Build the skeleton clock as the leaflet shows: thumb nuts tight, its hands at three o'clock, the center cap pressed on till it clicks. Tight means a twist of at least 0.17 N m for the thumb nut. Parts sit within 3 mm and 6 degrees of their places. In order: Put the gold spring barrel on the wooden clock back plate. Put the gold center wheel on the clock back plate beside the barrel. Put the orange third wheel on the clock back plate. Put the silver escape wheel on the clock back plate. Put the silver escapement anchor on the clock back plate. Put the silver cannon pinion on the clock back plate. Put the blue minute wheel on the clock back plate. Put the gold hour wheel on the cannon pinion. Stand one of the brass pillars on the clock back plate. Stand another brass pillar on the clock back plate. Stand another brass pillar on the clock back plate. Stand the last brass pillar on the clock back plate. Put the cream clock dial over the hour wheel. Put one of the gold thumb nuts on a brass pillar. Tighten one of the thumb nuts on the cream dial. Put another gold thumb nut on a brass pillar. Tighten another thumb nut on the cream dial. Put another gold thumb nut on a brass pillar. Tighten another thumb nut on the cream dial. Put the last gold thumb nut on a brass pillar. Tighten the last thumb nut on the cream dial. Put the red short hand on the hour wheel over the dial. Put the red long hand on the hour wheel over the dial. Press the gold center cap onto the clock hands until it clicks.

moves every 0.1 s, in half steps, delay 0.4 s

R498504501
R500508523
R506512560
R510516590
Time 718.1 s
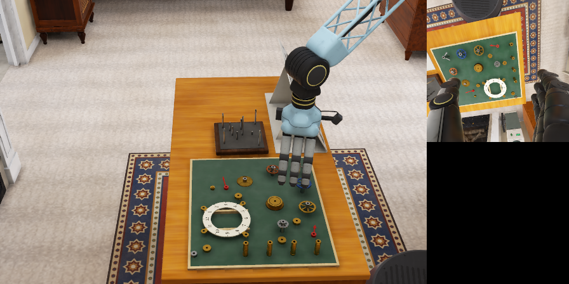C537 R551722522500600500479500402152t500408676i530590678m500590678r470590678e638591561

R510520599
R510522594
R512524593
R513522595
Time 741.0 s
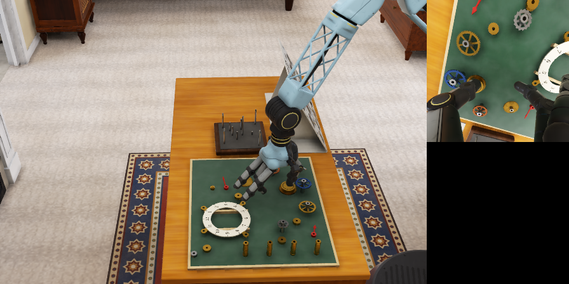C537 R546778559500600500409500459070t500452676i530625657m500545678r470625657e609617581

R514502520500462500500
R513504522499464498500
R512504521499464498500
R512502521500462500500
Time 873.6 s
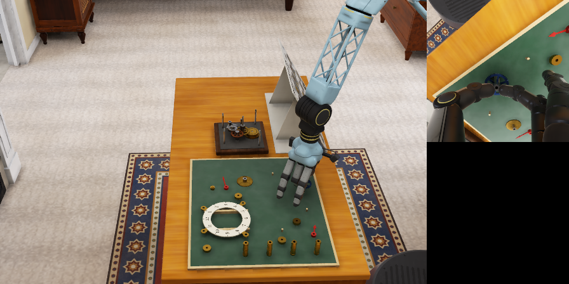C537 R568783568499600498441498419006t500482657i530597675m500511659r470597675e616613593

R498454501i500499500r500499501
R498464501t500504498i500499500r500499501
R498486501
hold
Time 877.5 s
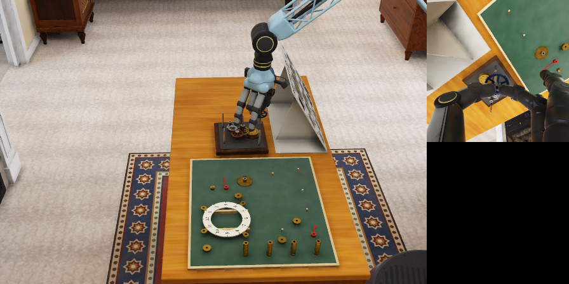C537 R532754632499600498441498419005t500483658i530595676m500512660r470594677e627624627

R471508548
R479512536
R482514527
R485518525
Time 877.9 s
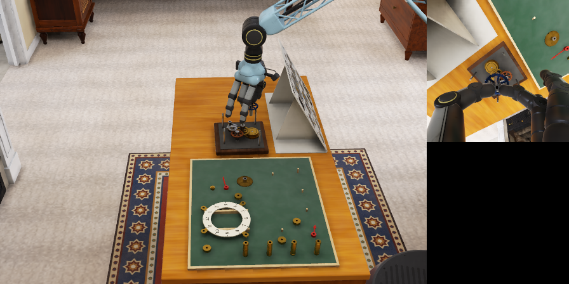C537 R526755643499600498441498419005t500483658i530595676m500512660r470594676e624631631

R486526520
R490532515
R491532508
R495526503
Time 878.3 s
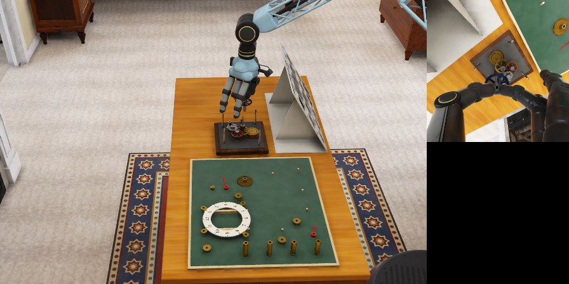C537 R521757651499600499441498419005t500483658i530595676m500512660r470594676e621636633

R496522500
R498520501
R497516502
hold
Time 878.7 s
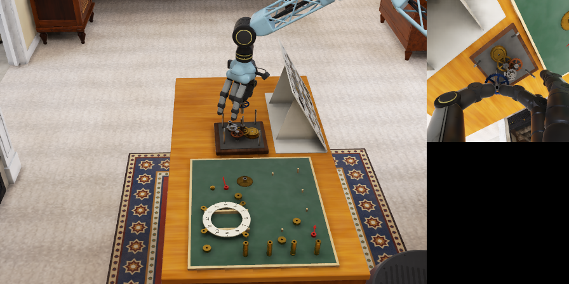C537 R520762653499600499441498419005t500483658i530595676m500512660r470594676e619640634

hold
hold
R497504499
hold
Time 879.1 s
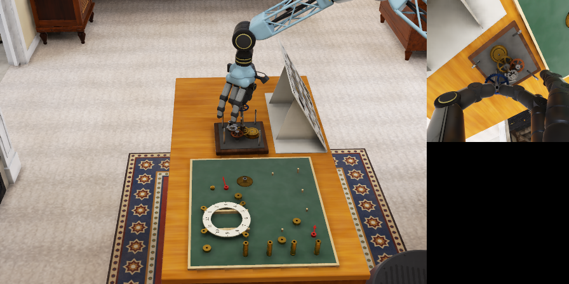C537 R520765653498600499441498419005t500483658i530595676m500512660r470594676e619642634

R497508499
R498510501501500502500
R498512501
R498510501
R496510500e513492506
R496510500
hold
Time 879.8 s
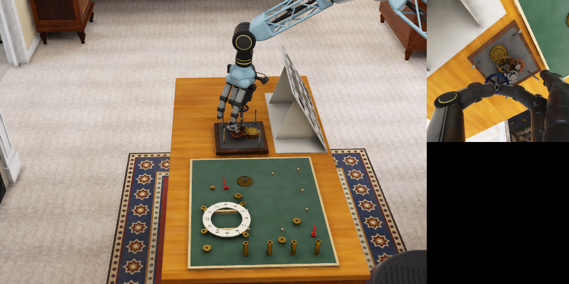C537 R520766653498600499441498419005t500483658i530595676m500512660r470594676e619641634

R498504501501500502500
hold
hold
R497502502
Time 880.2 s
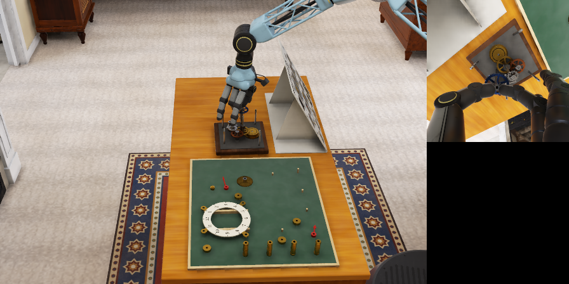C537 R520767653498600499441498419005t500483658i530595676m500512660r470594676e619643635

R497504502
hold
hold
R497506502
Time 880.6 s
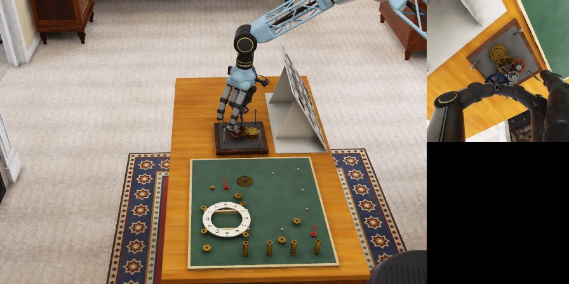C537 R520767653497600500441498419005t500483658i530595676m500512660r470594676e619642635

R497508502
R498508501
R497508499
R497506499
R497508499
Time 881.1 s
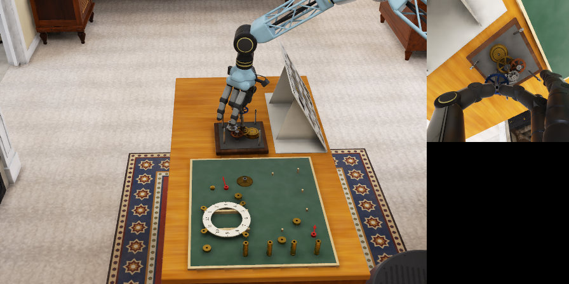C537 R520768653497600500441498419005t500483658i530595676m500512660r470594676e619643635

R498508501
R498508501
hold
hold
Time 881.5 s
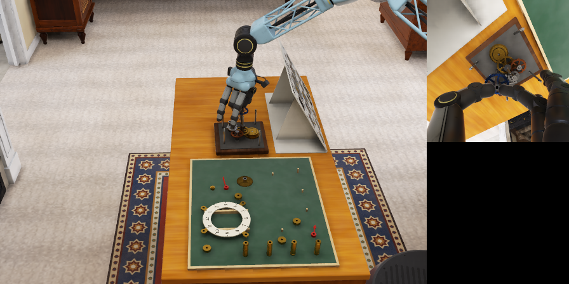C537 R520769653497600500441498419005t500483658i530595676m500512660r470594676e619643635

hold
R496510500
R496518500
R497524502
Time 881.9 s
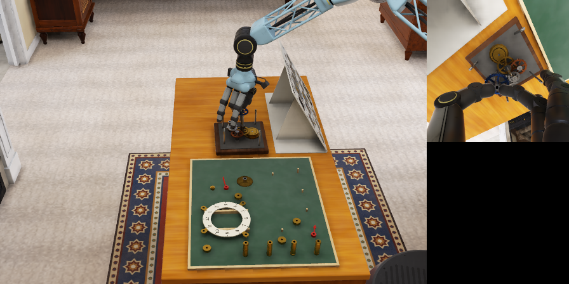C537 R520769653497600500441498419005t500483658i530595676m500512660r470594676e619643635

R498526501
R498526501
R497528499
R498524501
R498522501
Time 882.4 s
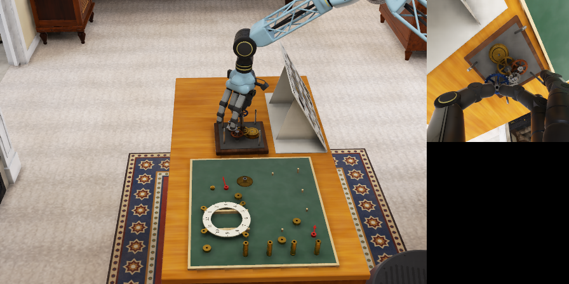C537 R520772653497600500441498419005t500483658i530595676m500512660r470594676e618645636

R498518501
R497516499
R497512499
R498512501
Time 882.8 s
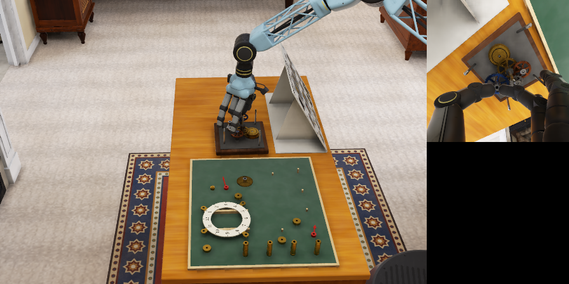C537 R520777653497600500441498419005t500483658i530595676m500512660r470594676e617648636

R498512501
R498512501
hold
R497506502t500503499m500493496
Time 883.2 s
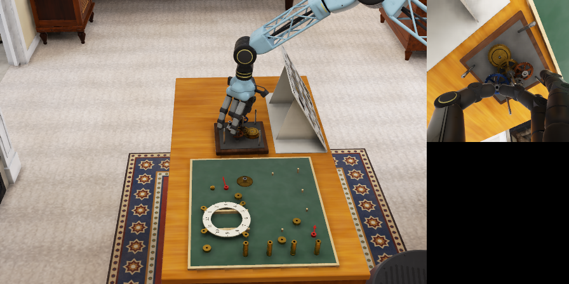C537 R520779653497600500441498419005t500483658i530595676m500512660r470594676e616649636

hold
hold
Rt500502499m500497498
Rt500500499m500499500
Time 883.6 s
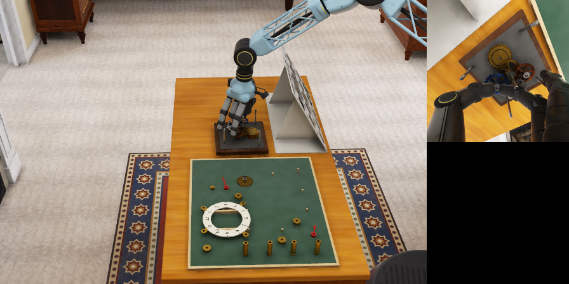C537 R520780653497600500441498419005t500483658i530595676m500512660r470594676e616649636

Rt500499500m500501500
hold
Rt500498500m500502500
Rt500498500i500502499m500502500r500502499
Rt500495500i500504498m500506500r500504498
Rt500492500i500516491m500509500r500516492
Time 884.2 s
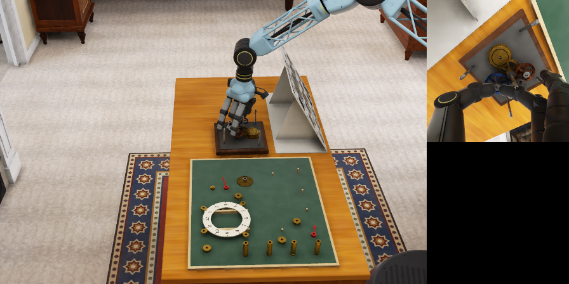C537 R520780653497600500441498419007t500482658i530595676m500512660r470594676e616649636

Rt500494500i500520488r500517491
Rt500497500i500517490r500516490
Ri500511493r500513490
Ri500508494r500512490
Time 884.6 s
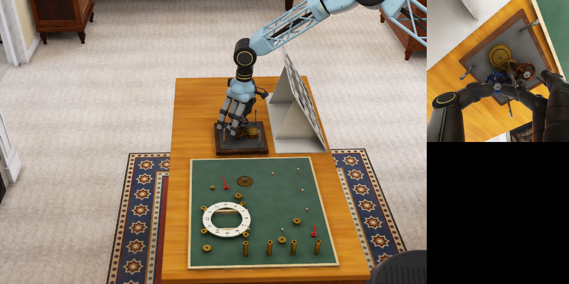C537 R520780653497600500441498419016t500478658i530600673m500518660r470600674e616649636

Ri500507494r500509493
Rr500505496
hold
hold
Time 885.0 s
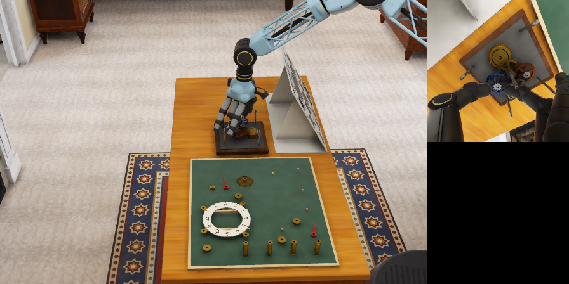C537 R520780653497600500441498419024t500475658i530620661m500522660r470621660e616649636

R497478499r500503498
R497452499
R497432499r500502498
R498438501r500501499
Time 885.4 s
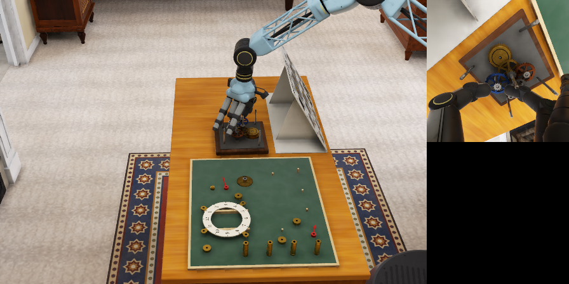C537 R520780653497600500441498419024t500475658i530624657m500522660r470622660e616649636

R497462502
hold
hold
hold
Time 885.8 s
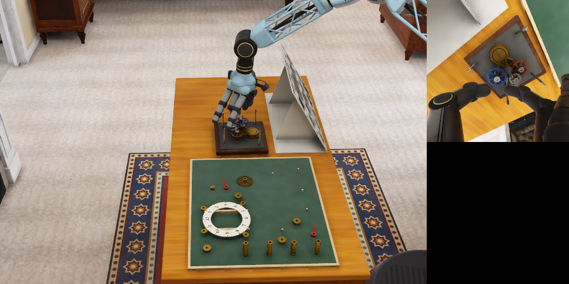C537 R520769653496600500441498419024t500475658i530624657m500522660r470625657e619643635

hold
R497500488t500499500m500501500
R497498472
R498498443499508498500e506464480
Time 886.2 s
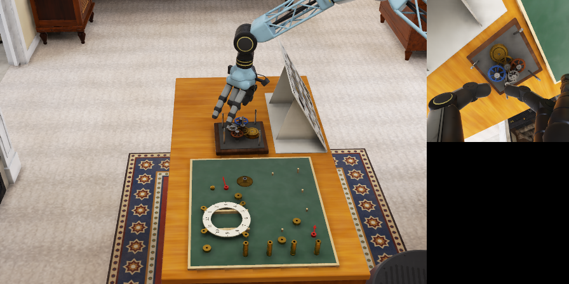C537 R520767653497600500441498419024t500475658i530624657m500522660r470625657e619642635

R500502418499518498500e502458468
R499502405499522498500
R500502402499524498500
R500504402498524497500
R496506404496524498500
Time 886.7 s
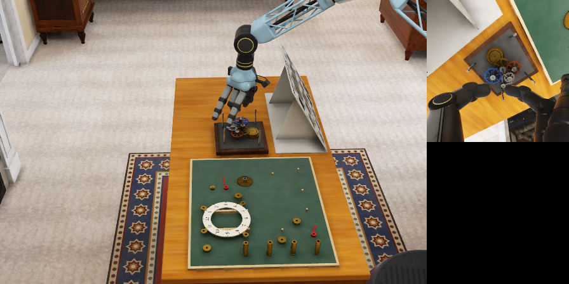C537 R520766645497600499438498422025t500474658i530624657m500523660r470625657e618638631

R496508404499522498500
R496510404499522498500
R499528405499522498500
R498548410497524499500
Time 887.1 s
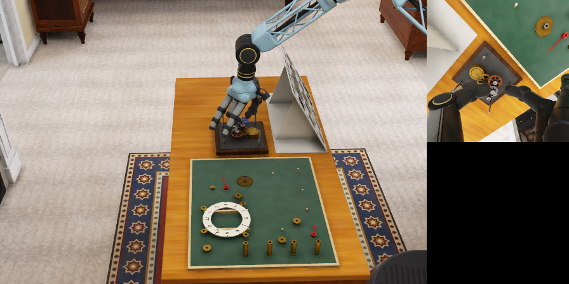C537 R521766623498600499424498435026t500474658i530624657m500523660r470625657e615632621

R495562414498524501500
R493564415500524500500
R495564414500522500500e469510449
R495564419500522500500e470510450
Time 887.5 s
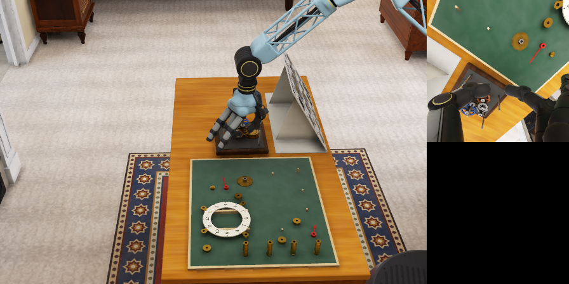C537 R521771605499600499415498448026t500474658i530624657m500523660r470625657e610630610

R497550444500514500500e480506463
R497534467e491500477
R499524482
R500520488
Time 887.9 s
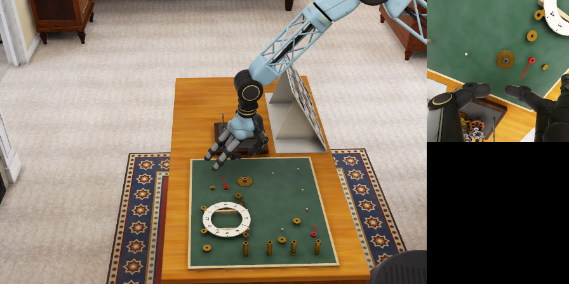C537 R521783588499600499407498463026t500474658i530624657m500523660r470625657e602635600

R499512491
hold
hold
hold
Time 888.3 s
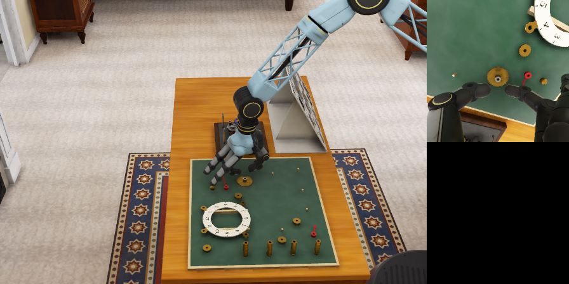C537 R521788583499600499406498465026t500474658i530624657m500523660r470625657e599637596

hold
R498514501
R497524499
R496532500
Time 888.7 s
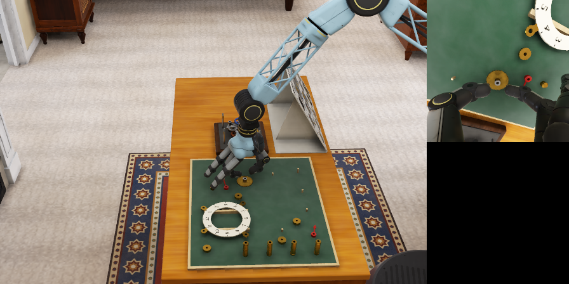C537 R521788582498600499407498465026t500474658i530624657m500523660r470625657e599637596

R495530499
R497524499
R497516499
R498512501
R497512502
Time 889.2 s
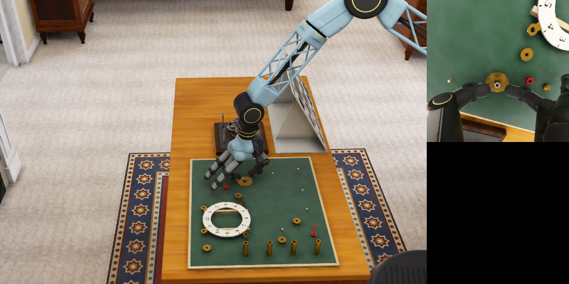C537 R521792582499600499406498465026t500474658i530624657m500523660r470625657e597640596

hold
hold
hold
Rt500502500m500498499
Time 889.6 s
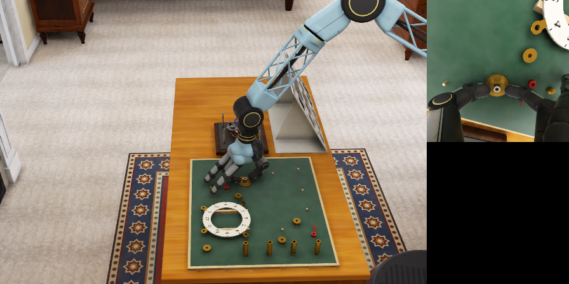C537 R521795582499600499407498465026t500474658i530624657m500523660r470625657e596642596

Rt500505500m500494499
Rt500505500m500495500
Rt500504500m500495500
Rt500503500m500495500
Rt500503500m500495500
